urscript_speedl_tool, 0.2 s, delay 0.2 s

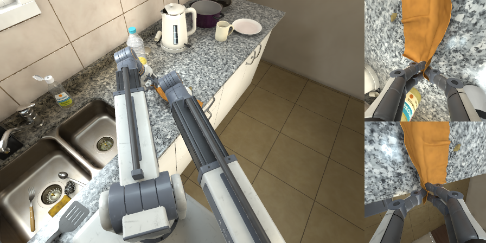R 25 666 542, 25 91 34, 55 -42 72, 0, tips 0 -5 147, 12 6 147, -12 5 148. L -138 664 666, 26 91 34, -54 42 -73, 0, tips 0 6 146, 12 -4 148, -12 -5 147. Camera 1634, 0 82 57, 100 0 0

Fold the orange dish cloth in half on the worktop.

speedl(in_tool([0.000, -0.087, 0.027, 0.00, 0.00, 0.00]), a=5) # right
rq_move(255) # right
set_thumb([0.000, 0.000, 0.000]) # right
set_index([0.000, 0.000, 0.000]) # right
set_middle([0.000, 0.000, 0.000]) # right
speedl(in_tool([0.003, 0.094, 0.030, 0.00, 0.00, 0.00]), a=5) # left
rq_move(255) # left
set_thumb([0.000, 0.000, 0.000]) # left
set_index([0.000, 0.000, 0.000]) # left
set_middle([0.000, 0.000, 0.000]) # left
